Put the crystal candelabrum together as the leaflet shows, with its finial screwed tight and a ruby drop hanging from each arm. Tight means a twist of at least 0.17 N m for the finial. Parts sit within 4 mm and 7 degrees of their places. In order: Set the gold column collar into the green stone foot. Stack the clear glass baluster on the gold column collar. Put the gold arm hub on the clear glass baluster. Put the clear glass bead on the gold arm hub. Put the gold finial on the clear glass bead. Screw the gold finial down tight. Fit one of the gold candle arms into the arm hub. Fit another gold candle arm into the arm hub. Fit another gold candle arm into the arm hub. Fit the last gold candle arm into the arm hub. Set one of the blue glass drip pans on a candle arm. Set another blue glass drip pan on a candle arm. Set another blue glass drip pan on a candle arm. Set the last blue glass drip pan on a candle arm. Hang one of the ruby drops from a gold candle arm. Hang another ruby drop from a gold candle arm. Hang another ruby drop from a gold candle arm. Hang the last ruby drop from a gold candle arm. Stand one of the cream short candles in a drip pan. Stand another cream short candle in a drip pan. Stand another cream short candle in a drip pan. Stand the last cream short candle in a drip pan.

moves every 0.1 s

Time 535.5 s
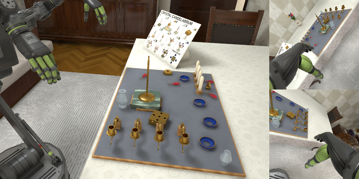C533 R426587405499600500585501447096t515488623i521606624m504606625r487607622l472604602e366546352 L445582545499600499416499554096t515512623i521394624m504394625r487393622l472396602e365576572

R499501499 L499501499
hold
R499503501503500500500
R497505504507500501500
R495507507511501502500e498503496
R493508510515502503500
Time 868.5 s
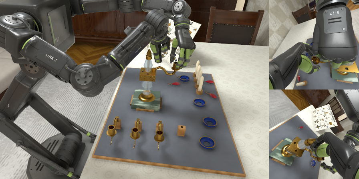C533 R526596453518598503509496599000t516546622i523552625m505548624r490542558l478541553e464587391 L545597451477597493470500595048t515484624i523420625m503422625r490459562l479460556e492554527

Rt503520490 L497485501r500500502l500500502
Rt502520490i496488495r500501499 L497485501r500500502
Rt501521489i496486494m498492495l501501499 L498487502r500500502l500500501
Rt501522488m498491495r500501499 L498493501r500500502l500500501
Rt502522488i496485493
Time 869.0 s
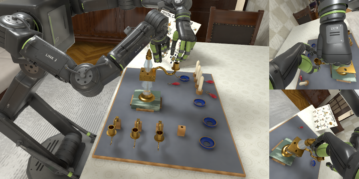C533 R526596453518598503509496599000t516549621i525552625m505544622r490543557l479542552e464587391 L544590451477597492470500595047t515484624i524423626m506422625r490459565l478460558e491551526

Rr499500499l500500499 Lr500501501
Ll501501501
Rr500500499
hold
L499501501
hold
L499501500
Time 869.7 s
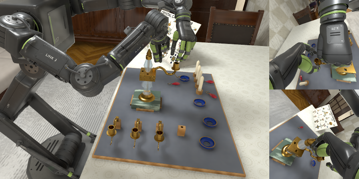C533 R526596453518598503509496599000t516551621i524553625m505541620r490543556l478542551e464587391 L545590451477597493470500595047t515484624i524423626m506422625r490460566l479461560e491551526

hold
hold
hold
R499499497500501500500t502516491i496488494m500498498r500500501l500500501 L497500504
R500498493500503501500t501504498i498495497m500504501r500498503l501498502 L497498507500499499500e499491506
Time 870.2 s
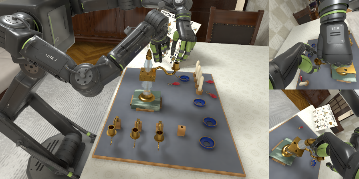C533 R526596453518598503510496599000t516551621i524553625m505541620r490543556l478542551e464587391 L545590452477597493470500595047t515484624i524423626m506422625r490460566l479461560e491551526

R501496487499506501500t499485503i500506500m501517505r500499505l501498505 L497496512501498499500
R501495481499508501500t499484504m501518506r500499505l501498507 L496494517501497498500
R501495477499510500500t498473504i501513500m501522505r500499504l500499506 L495492521501496498500
R500498475499513501500i499512500m501518502r500500502 L495492523501496498500
R500500477500514501500r500500502e492494485 L494492524501496498500
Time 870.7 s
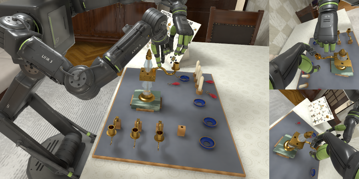C533 R527594442516599499526497596024t515527624i525567625m506565625r490541563l479539559e461586385 L543586461481598493465500594047t515484624i524423626m506422625r490460566l479461560e490545539

R500502480500515501500r500500502 L492494524501495498500
R500504482500515501500r500500502 L489495523502494498500
R500506484500515501500r500500502 L487497521502494498500
R500506484500516501500r500499501 L485496520501494498500
R499507484500516501500 L483497521501493499500
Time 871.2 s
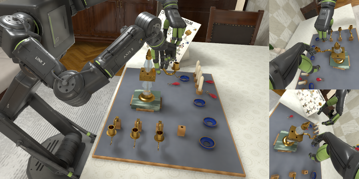C533 R528596431513599495553498585032t515523624i523570625m507570625r490541566l479539559e455587378 L538584472485599494455499589047t515484624i524423626m506422625r490460566l479461560e486539555

R499506484500516501500 L481498521501493499500
R499506484500516501500 L481499520502493499500e485485523
R499506484500516501500 L481499520502493498500
R500506485500515500500 L481499521501493498500
R500506484500515501500 L481500521501493499500
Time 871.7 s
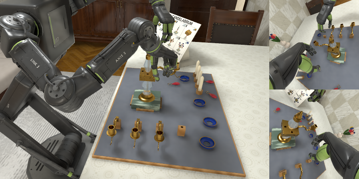C533 R528599422509599492575498566032t515523624i523570625m507570625r490540566l479539559e450589373 L529582484490599494443499582047t515484624i524423626m506422625r490460566l479461560e478533570

R500506484500515501500 L482500521501493499500
R499507483500516501500 L482499521502493499500
R499507483500516501500 L482498520502494499500e482489517
R499508483500516501500 L482499520502494498500
R499511483499515501500 L482500520501493498500
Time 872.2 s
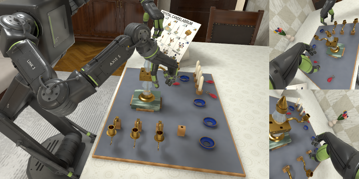C533 R528602413504599491591500541032t515523624i523570625m507570625r490540566l479539559e446590370 L520581495493600496433499574047t515484624i524423626m506422625r490460566l479461560e468529581

R498515485499515501500 L482500521501492499500
R498519486500516500500 L482499521502493499500
R498525486500516500500 L482500520502493499500
R498528486500516500500 L482501520502493499500
R498529487500516500500 L482500520502493498500
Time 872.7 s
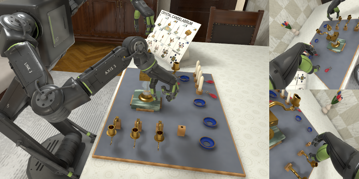C533 R527613405500599490599501512032t515523624i523570625m507570625r490540566l479539559e442594369 L510581506496600497423499564047t515484624i524423626m506422625r490460566l479461560e458530591

R497529487500515500500 L481500520502493499500e480501515
R497527488499513500500 L483500518501494499500
R498524490499512500500 L486500515501495499500
R499517493500509499500 L489501511501496499500
R499511496500505499500 L493501507
